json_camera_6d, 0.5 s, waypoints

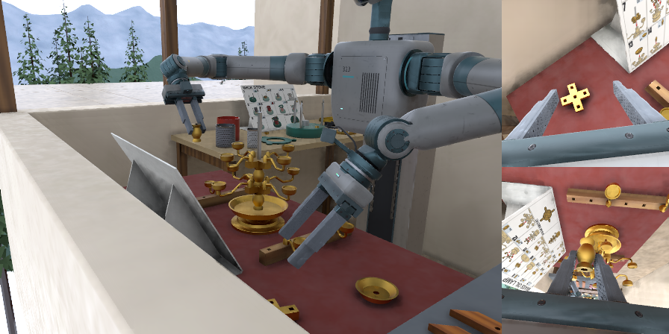R -172 -120 1252, 36 85 -39, 85 -13 50, 33. L 75 143 729, -64 75 16, -7 -27 96, 100. Base. Camera 463, 1 -96 -26
{"right": {"position": [-0.172, -0.120, 1.252], "rotation": [-0.378, 0.508, 0.774, 0.855, -0.130, 0.503], "gripper": 0.033}, "left": {"position": [0.075, 0.143, 0.729], "rotation": [-0.767, -0.601, -0.223, -0.069, -0.268, 0.961], "gripper": 0.100}, "base": [0.000, 0.000, 0.000]}

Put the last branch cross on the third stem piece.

{"right": {"position": [-0.083, -0.198, 1.149], "rotation": [-0.337, 0.512, 0.790, 0.885, -0.114, 0.451], "gripper": 0.022}, "left": {"position": [0.049, 0.226, 0.711], "rotation": [-0.673, -0.631, -0.386, -0.288, -0.258, 0.922], "gripper": 0.100}, "base": [0.000, 0.000, 0.000]}
